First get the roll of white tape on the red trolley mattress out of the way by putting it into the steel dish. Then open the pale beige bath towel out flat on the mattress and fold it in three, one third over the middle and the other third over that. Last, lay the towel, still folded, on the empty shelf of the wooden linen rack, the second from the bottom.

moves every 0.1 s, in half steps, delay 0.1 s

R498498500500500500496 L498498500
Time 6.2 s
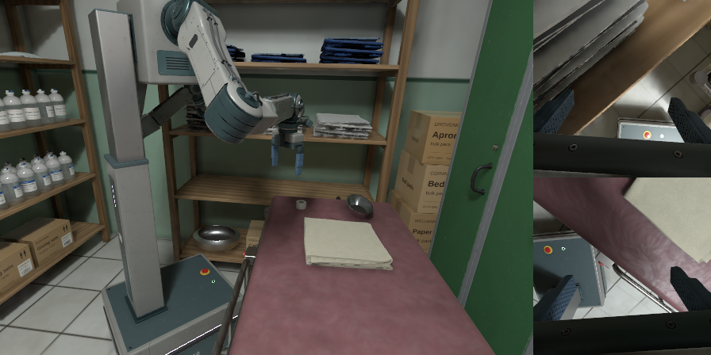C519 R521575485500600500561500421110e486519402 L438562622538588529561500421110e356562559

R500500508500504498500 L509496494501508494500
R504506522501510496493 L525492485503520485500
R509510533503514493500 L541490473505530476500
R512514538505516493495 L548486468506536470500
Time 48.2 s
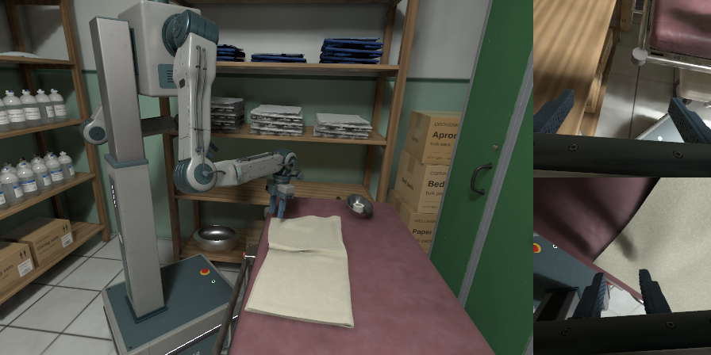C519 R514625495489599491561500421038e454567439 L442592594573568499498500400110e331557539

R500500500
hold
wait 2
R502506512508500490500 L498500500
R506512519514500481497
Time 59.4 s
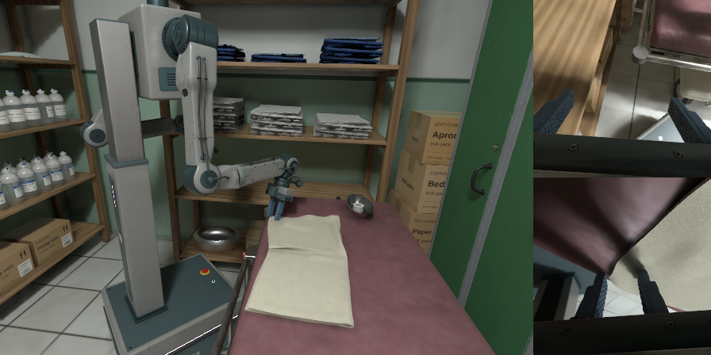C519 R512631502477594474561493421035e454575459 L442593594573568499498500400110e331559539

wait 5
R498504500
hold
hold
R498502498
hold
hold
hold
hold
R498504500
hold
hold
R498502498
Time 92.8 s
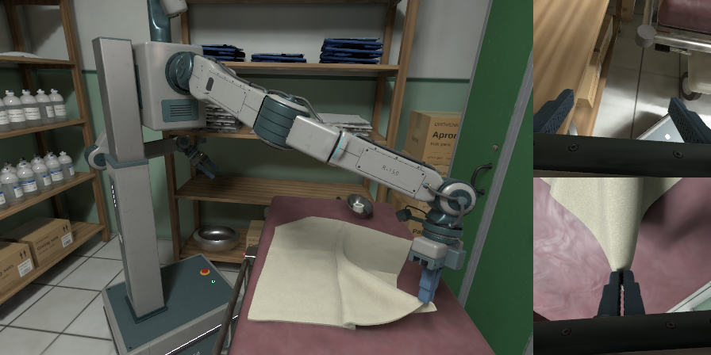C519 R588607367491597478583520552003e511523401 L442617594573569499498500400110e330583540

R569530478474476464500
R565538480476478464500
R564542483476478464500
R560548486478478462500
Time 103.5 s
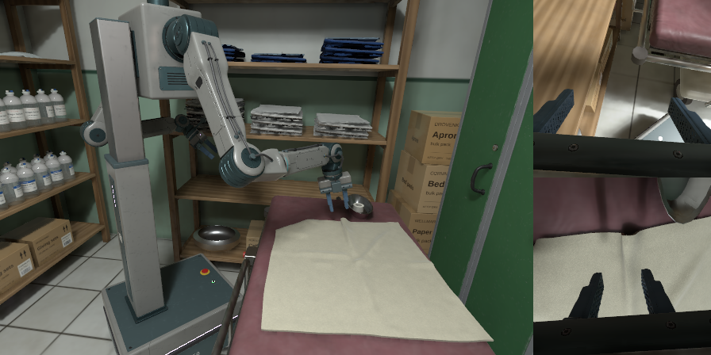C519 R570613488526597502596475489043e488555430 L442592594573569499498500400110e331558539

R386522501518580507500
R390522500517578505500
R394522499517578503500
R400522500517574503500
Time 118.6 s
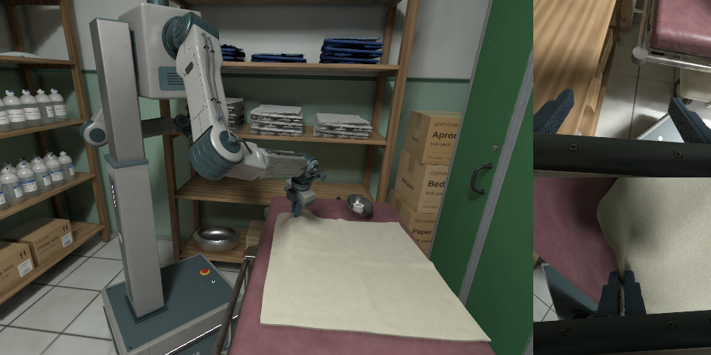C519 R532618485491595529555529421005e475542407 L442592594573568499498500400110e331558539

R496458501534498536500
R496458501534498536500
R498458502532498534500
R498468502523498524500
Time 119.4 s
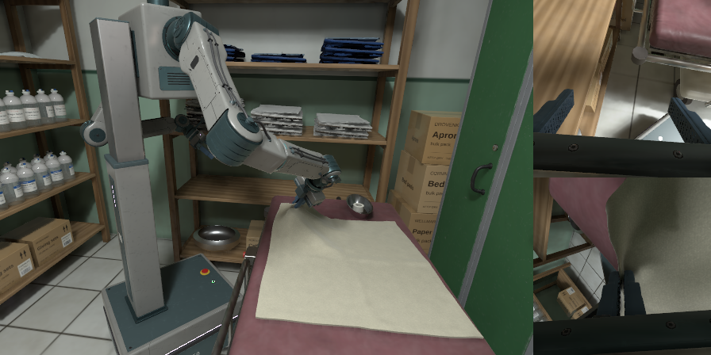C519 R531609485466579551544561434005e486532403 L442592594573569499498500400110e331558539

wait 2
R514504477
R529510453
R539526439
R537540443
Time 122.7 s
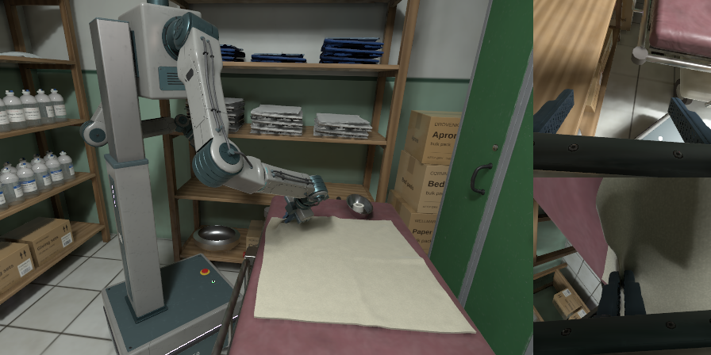C519 R524627491465579551544562435005e475549415 L442592594573569499498500400110e331558539

R498490500
R500470500498502500500
R498450498494506499500
R492450502483512497500
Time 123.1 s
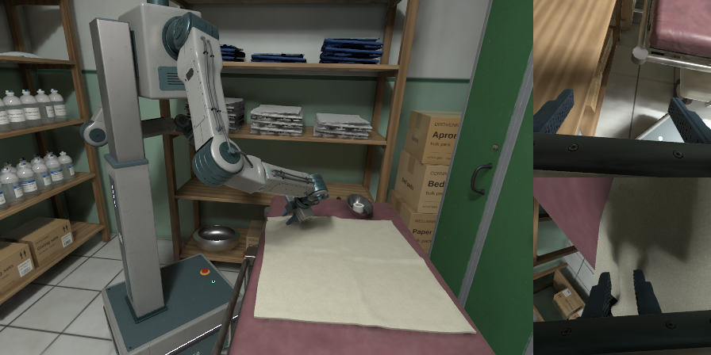C519 R524625491465579551544561434026e475548414 L442592594573569499498500400110e331558539

R484464509474518495500
R475478515466524495500
R473486520464526493500
R471488520462528494500
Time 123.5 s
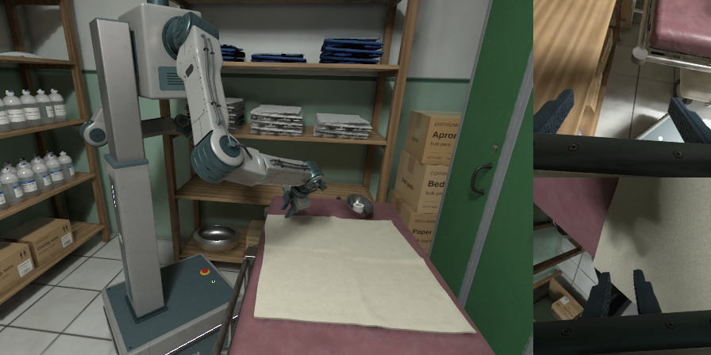C519 R522619492471585543539552424026e475545410 L442592594573569499498500400110e331558539

R471490520462528494500
R473488518462528494500
R475488517462526495500
R482490512473518495500
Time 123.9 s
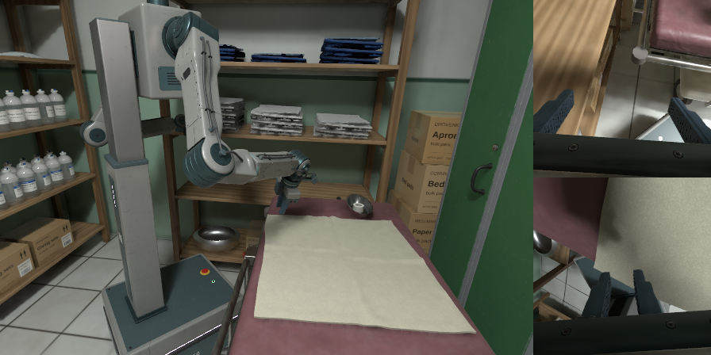C519 R518618495480594528527533409026e469550414 L442592594573569499498500400110e331558539

hold
hold
R498498500
hold
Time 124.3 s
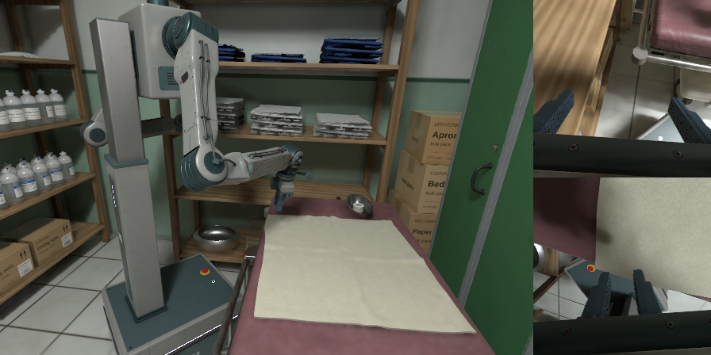C519 R516617496484597518520521404026e465555419 L442592594573568499498500400110e331558539

hold
R496504509500490488504
R493512518498480478508
R491518524496472468500
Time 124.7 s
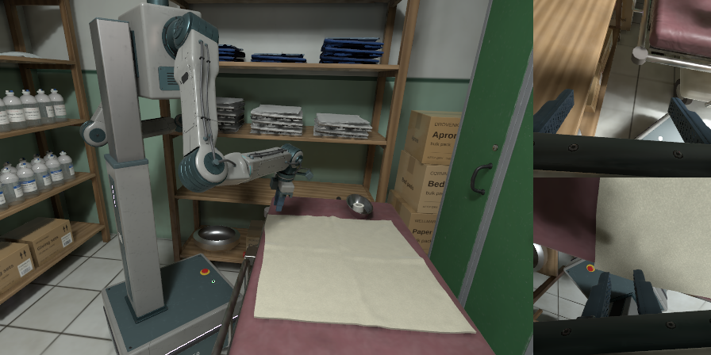C519 R516617496485597518521521405026e464556420 L442592594573569499498500400110e331558539

R489518527495468464511
R489516527495468464500
R491516526495468464503
R492516528495468464500
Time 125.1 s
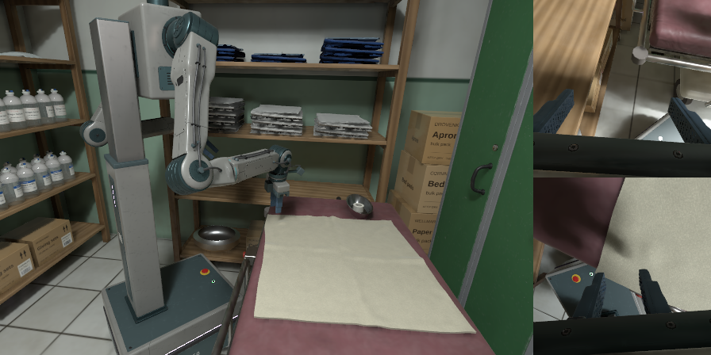C519 R514620500500599514540513409038e452562427 L442592594573569499498500400110e331558539

R492518528494468462504
R492518528494468462500
R491520526495470466500
R490530522497476474500
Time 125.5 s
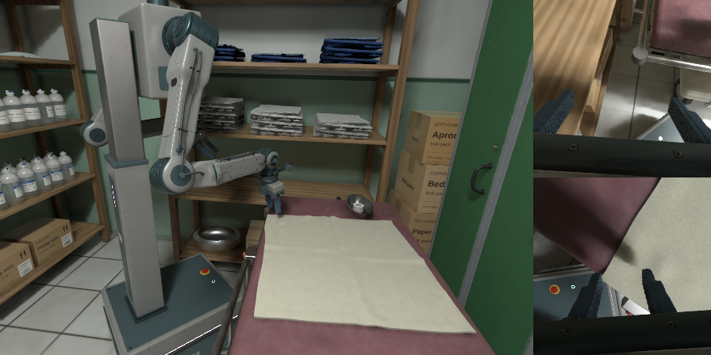C519 R513623505518598513558500418045e438565435 L442592594573569499498500400110e331558539

R491540518498484482500
R494534509
R497520505
hold
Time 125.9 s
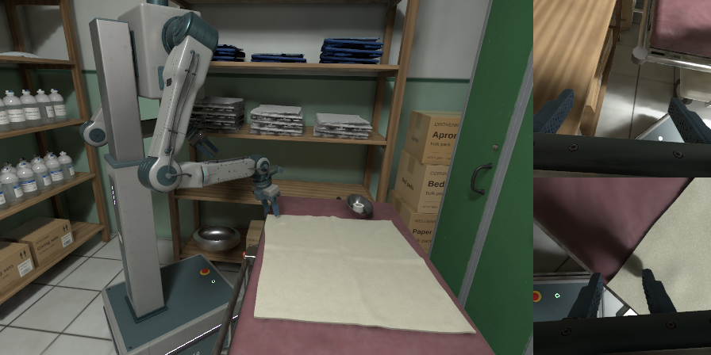C519 R512629508528595514566492425045e429566441 L442592594573568499498500400110e331558539

hold
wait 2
R500500500
R500502500
R500504500
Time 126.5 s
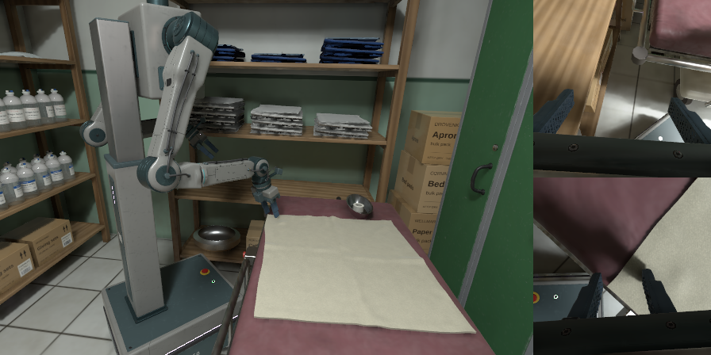C519 R512630508528595514566492425045e428566442 L442592594573568499498500400110e331558539

R498506500
R498506500
R498506500500500500492
R500506500500500500495
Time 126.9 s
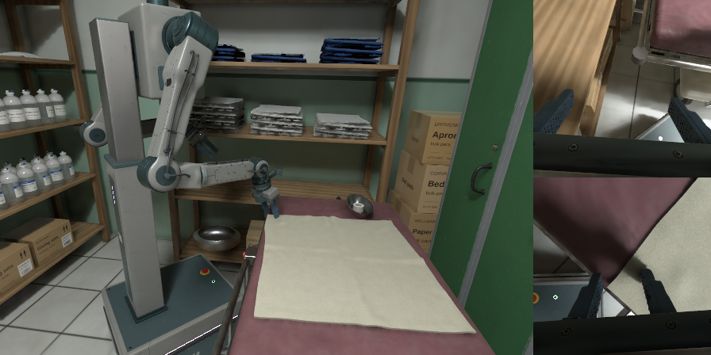C519 R512631508529595514566491425045e428567442 L442592594573568499498500400110e331558539

hold
hold
R502504498498500500495
hold
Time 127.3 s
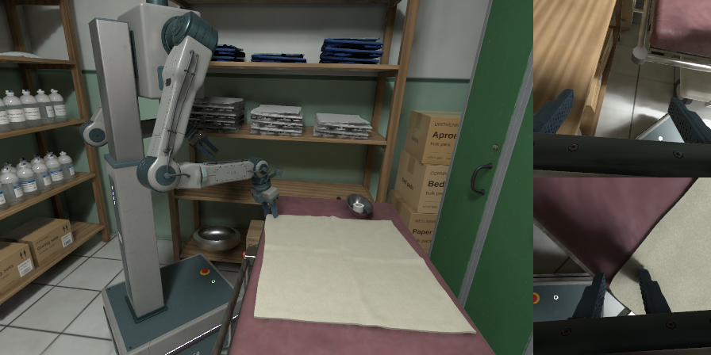C519 R512631508528595515566492425040e428567442 L442592594573568499498500400110e331558539

hold
hold
R500506498500500500493
hold
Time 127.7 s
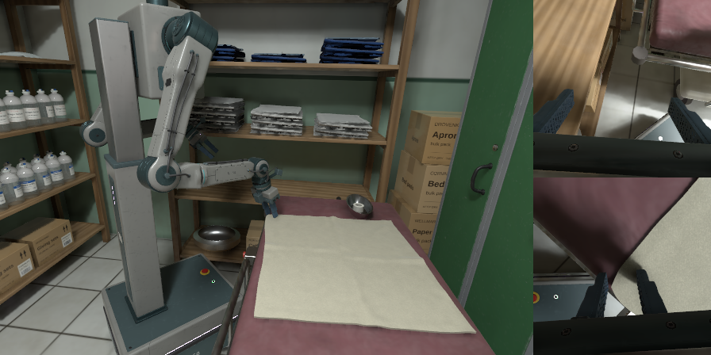C519 R512631508528595514566492425026e429567442 L442592594573568499498500400110e331558539

R500504498500500500495
hold
R500504500500500500493
R500506500
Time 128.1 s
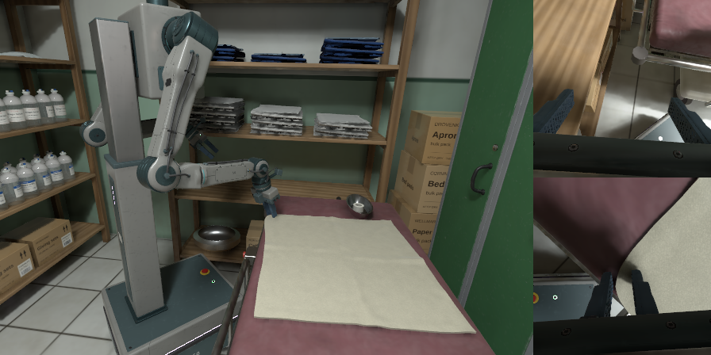C519 R512631508529595514566491426015e428567442 L442592594573568499498500400110e331558539

R498506500500500502495
hold
R498504500500502502496
hold
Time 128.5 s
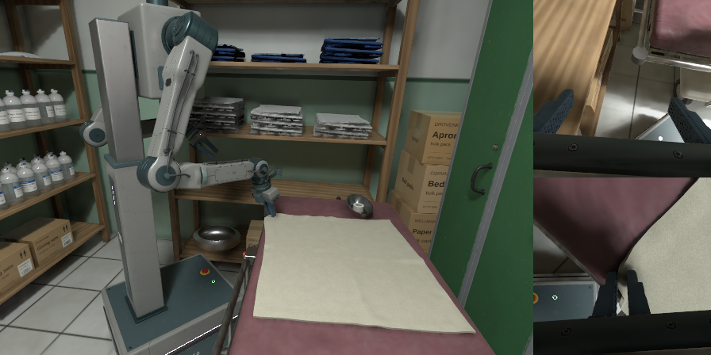C519 R512631508529595514566491426006e428567442 L442592594573568499498500400110e331558539

hold
R498506500
hold
R498506500500500500490
hold
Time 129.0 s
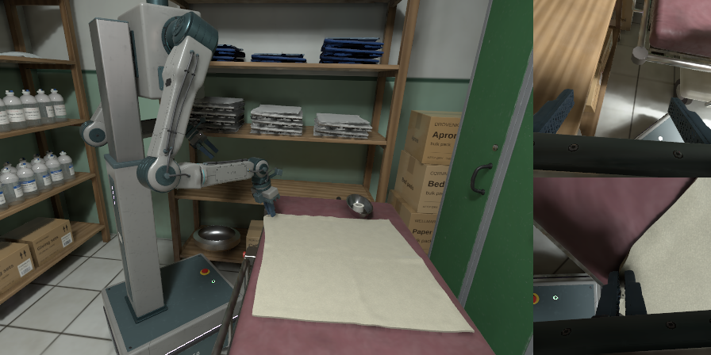C519 R512631508529595514566491425004e428567442 L442592594573568499498500400110e331558539

hold
R500504500
hold
hold
R498506500
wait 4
R504474497499502504500
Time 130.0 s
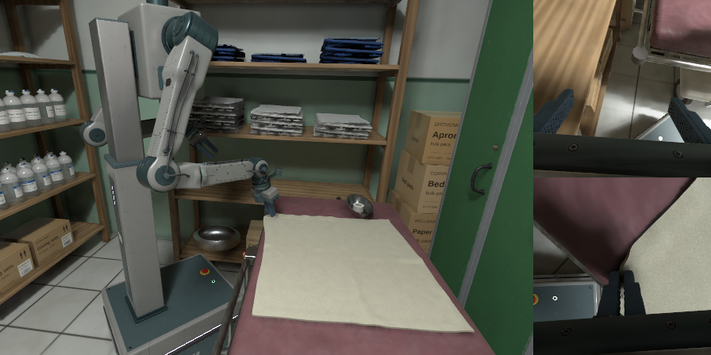C519 R512631508529595514566491425004e428567442 L442592594573568499498500400110e331558539

R509448492498504509500
R519414484495508517500
R528394476493514524500
R533382473490516529500
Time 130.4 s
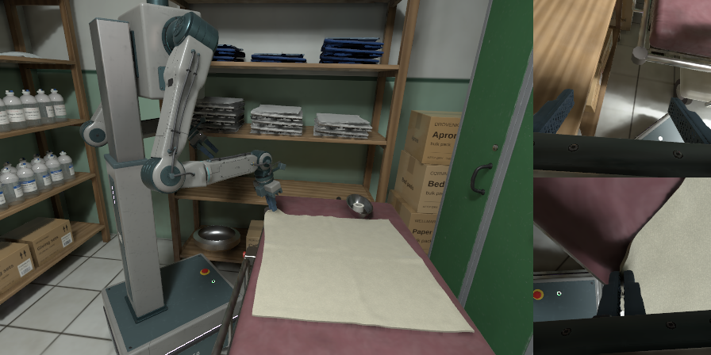C519 R513622507524596512564493423004e432566440 L442592594573568499498500400110e331558539

R536378468488518531500
R537388462488518529500
R537404454487520527500
R537434441488520521500
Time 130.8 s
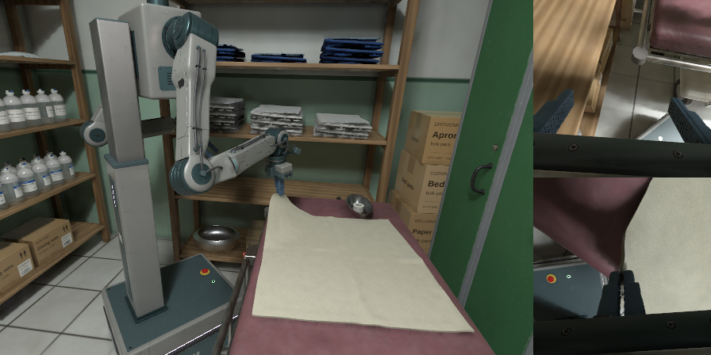C519 R519604501509599504556498417004e454564432 L442592594573568499498500400110e331558539

R536464427489520515500
R537500411487520509500
R536526399488520502500
R537546390489518498500
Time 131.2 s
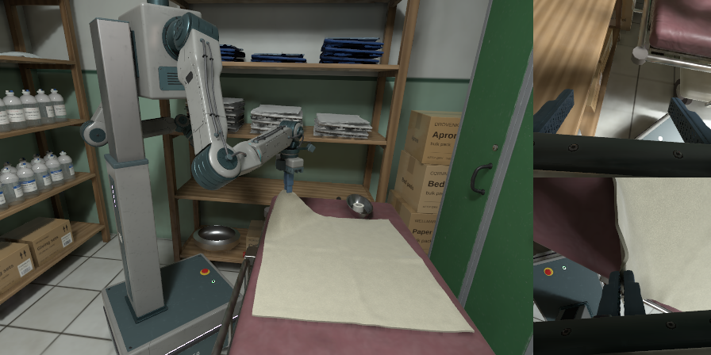C519 R526599489501600497547497412004e473553419 L442592594573568499498500400110e331558539

R536556388489518496500
R540556386489516496500
R542554385487516497500
R548546386488512500500
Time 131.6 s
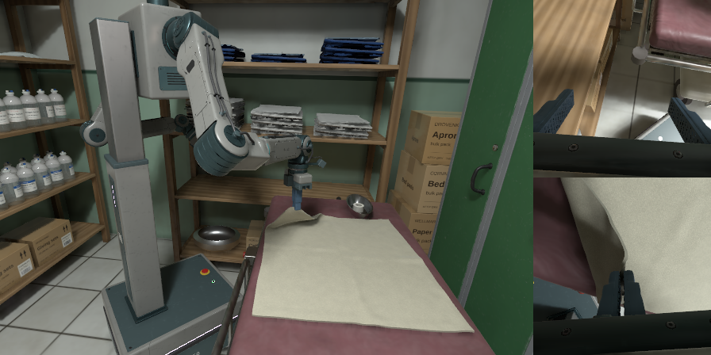C519 R532608471502600491538491408004e478539406 L442592594573568499498500400110e331558539

R554540387488510502500
R563532389487506507500
R569524390488504511500
R574520391486500513500
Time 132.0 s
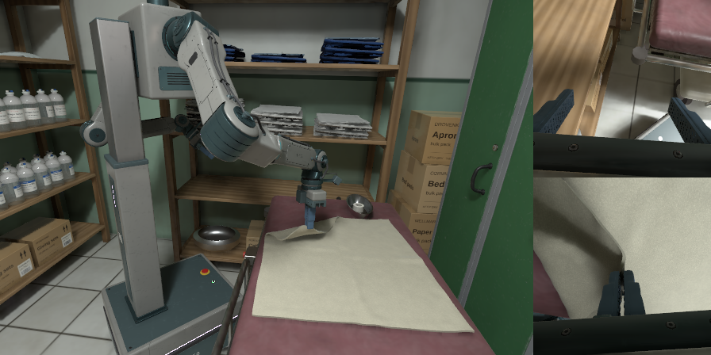C519 R541615452499599484534486407004e484528400 L442592594573568499498500400110e331558539

R576516391486500513500
R576516391486498513500
R574514393486500513500
R565510399486502513500
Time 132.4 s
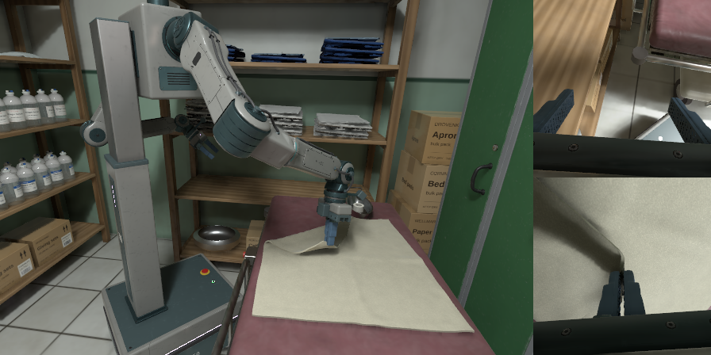C519 R554619434491597477535482408004e490526401 L442592594573569499498500400110e331558539

R550506406484506511500
R528498419480510510500
R504490432477516507500
R477478448472522504500
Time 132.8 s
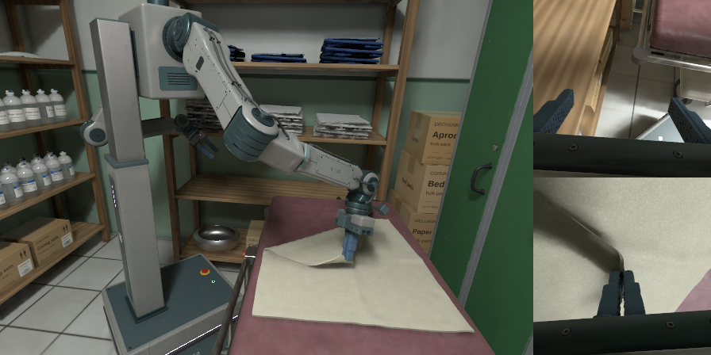C519 R562620419483594470533477409004e494530406 L442592594573569499498500400110e330558540

R455470460469528500500
R439464470467530499500
R429462474467534497500
R424462479467534497500
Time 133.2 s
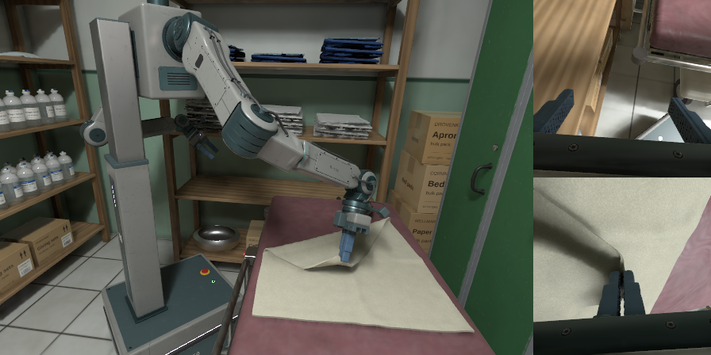C519 R555616412477588458520462410004e494528404 L442592594573569499498500400110e330558540

R423464481467536497500
R420470488471536498500
R420480496477538497500
R420490506483538495500
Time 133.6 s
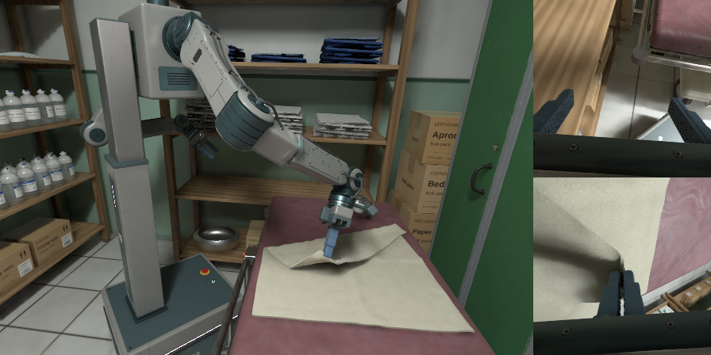C519 R543611410470580448501446416004e492522400 L442592594573569499498500400110e330558540

R419502514489538494500
R417514525495538495500
R417524533499540494500
R417532542504540491500
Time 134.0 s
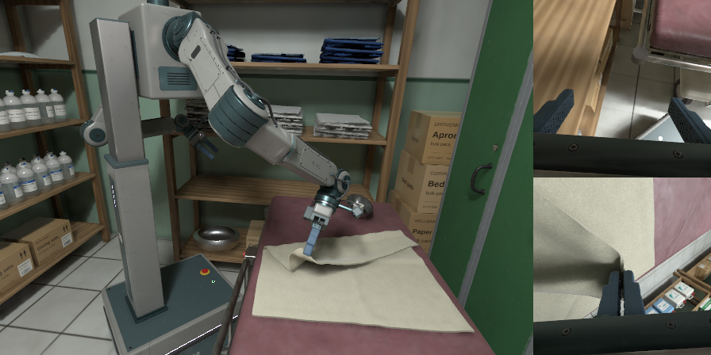C519 R530612412462578451482441421004e489520397 L442592594573569499498500400110e330558540

R417538545506540491500
R416542548508540488500
R416544550510540488500
R418542549510542488500
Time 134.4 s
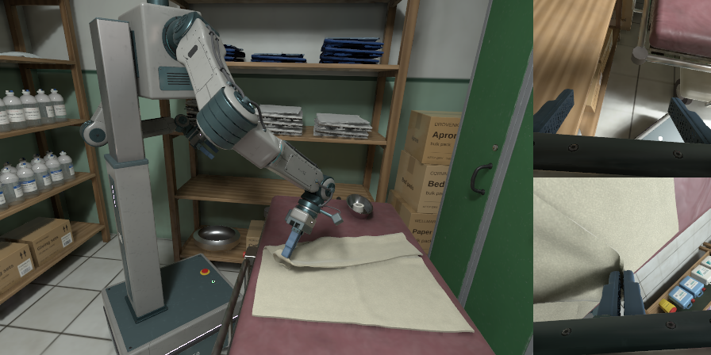C519 R517618419456582462462445426004e483521395 L442592594573569499498500400110e330558540

R418542549510542490500
R418542549510542490500
R424540548510538490500
R444528534507528493500
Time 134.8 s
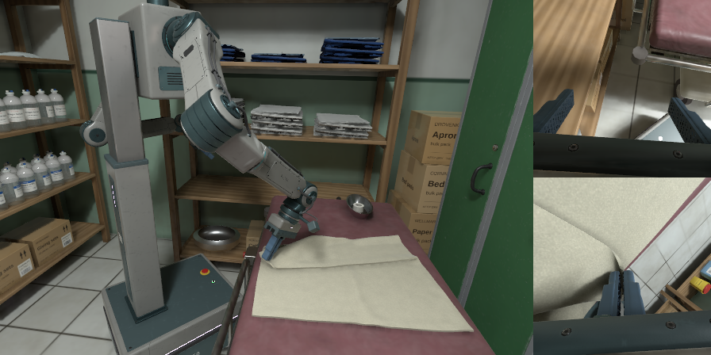C519 R503626427455586477442452434004e476522393 L442592594573569499498500400110e330558539

R470514521
hold
hold
hold
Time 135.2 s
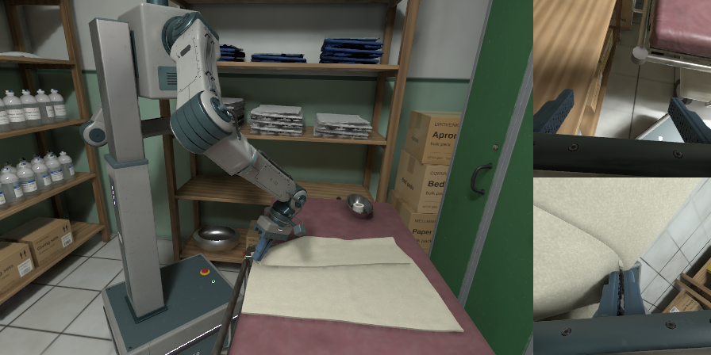C519 R498628430455588483435455439004e471523393 L442592594573568499498500400110e331558539

hold
R511468506495494503500
R526438515491488508500
R541412528488484511500
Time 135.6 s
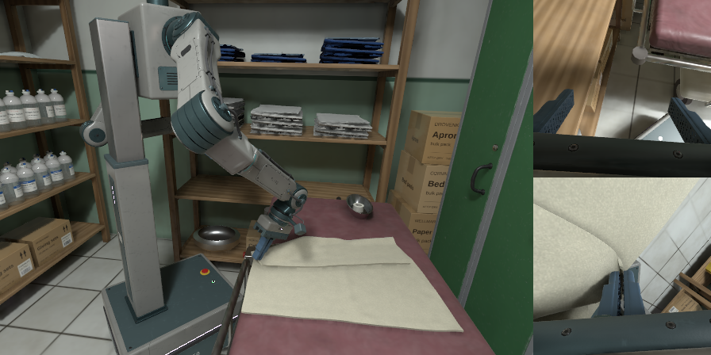C519 R499626431455587482436454438004e472523392 L442592594573568499498500400110e331558539

R546402537488484511500
R548398545489484508500
R551398549491484504500
R552400553493486504500
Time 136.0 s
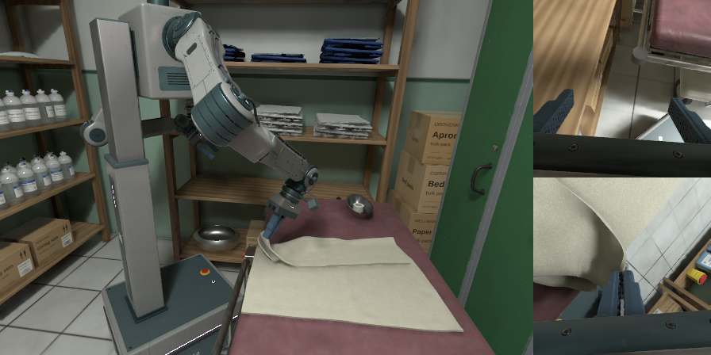C519 R506611437452584473444447436004e481519393 L442592594573569499498500400110e331558539

R552402553494486501500
R550402555496486499500
R550402555495486497500
R550400555497488495500
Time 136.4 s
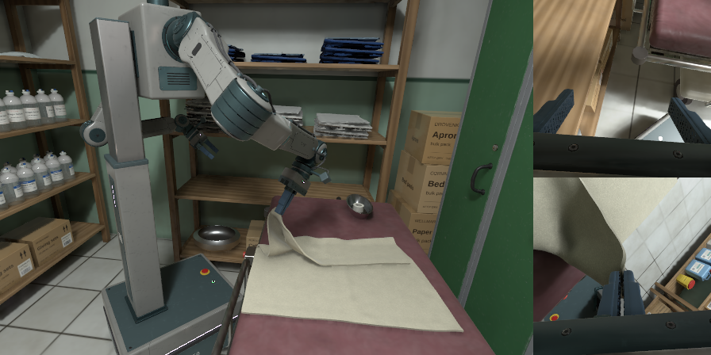C519 R515595446455583466450445433004e490516396 L442592594573569499498500400110e331558539

R549406549497488495500
R535430534
R518462519500496498500
hold
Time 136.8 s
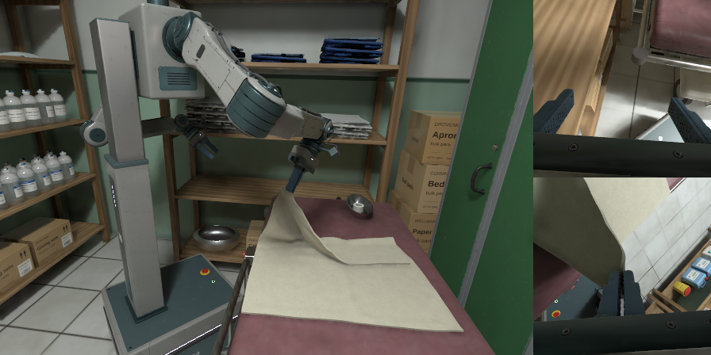C519 R523582453459583463452446431004e497516399 L442592594573569499498500400110e331558539

hold
hold
hold
hold
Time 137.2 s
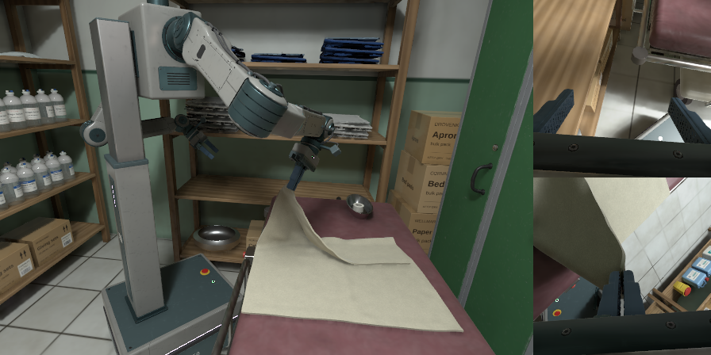C519 R523581454460584463452446431004e498515399 L442592594573569499498500400110e331558539

hold
hold
hold
hold
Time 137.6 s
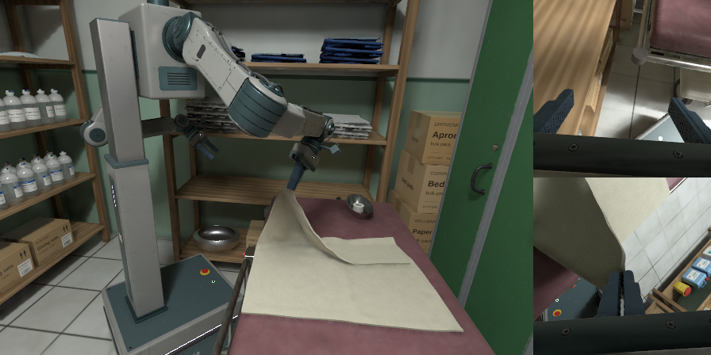C519 R523581454460584463452446431004e498515399 L442592594573569499498500400110e331558539

hold
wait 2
R483520475496490499500
R469544449492480500500
R457562427490476500500
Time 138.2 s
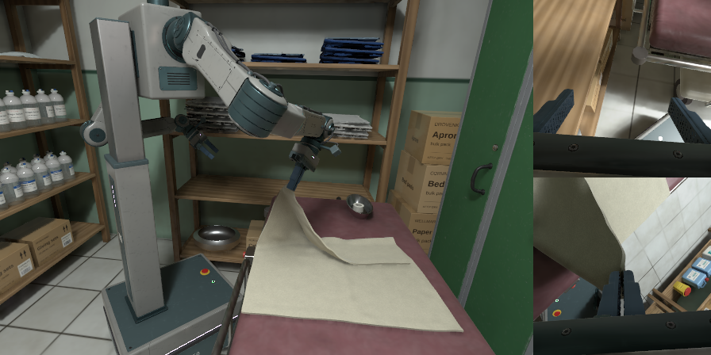C519 R523582453460584462452446431004e498515399 L442592594573569499498500400110e331558539

R453566418490478500500
R454564414490486500500
R458562413490494502500
R462560412493504506500
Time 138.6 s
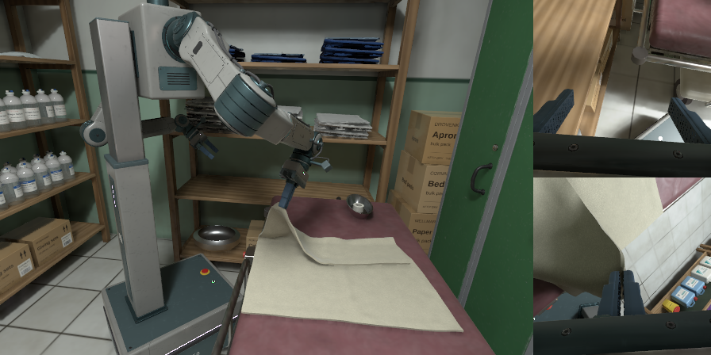C519 R516593440465581453461442429004e492513395 L442592594573568499498500400110e331558539

R462558416495512505500
R465560428499518504500
R464562446505520503500
R466566472510522500500
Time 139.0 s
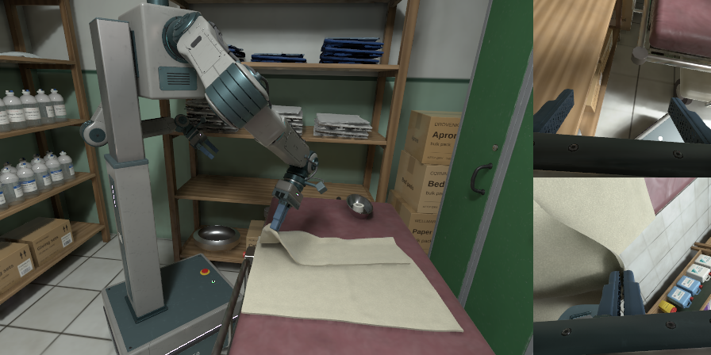C519 R510603426461579452459439432004e488509392 L442592594573569499498500400110e330558539

R468568494515524495500
R471572516521526492500
R471574528524526489500
R471576537526526489500
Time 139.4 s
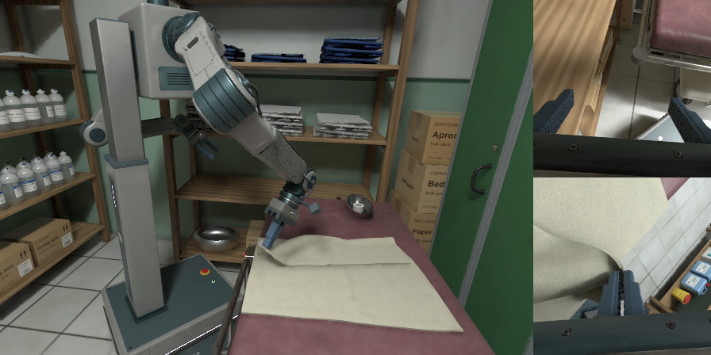C519 R505615423456582464450444434004e482513391 L442592594573569499498500400110e330558540

R473572536524526489500
R481552526519518492500
hold
R497508507504504497500
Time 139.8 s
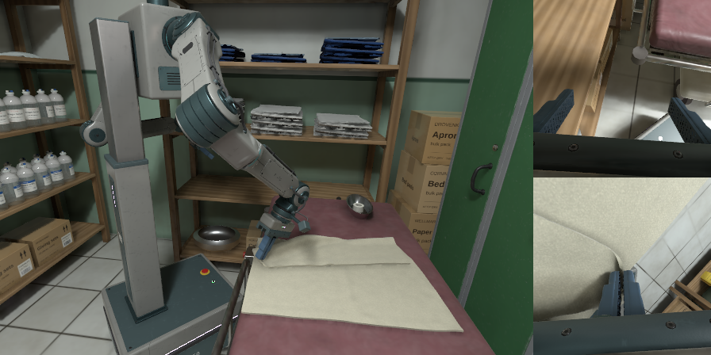C519 R500627429457588481438456435004e474520391 L442592594573568499498500400110e330558539

hold
hold
hold
R498494500500500500510
R498492500500500500524
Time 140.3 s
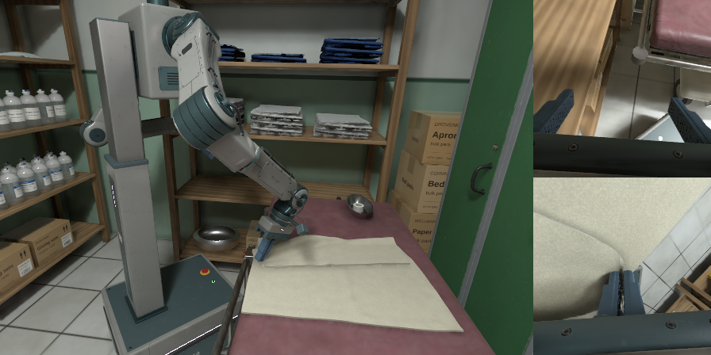C519 R500628429458589483436458435003e473520392 L442592594573568499498500400110e331558539

R498490500
R498486500
R499466496502498498500
R505446493501496496503
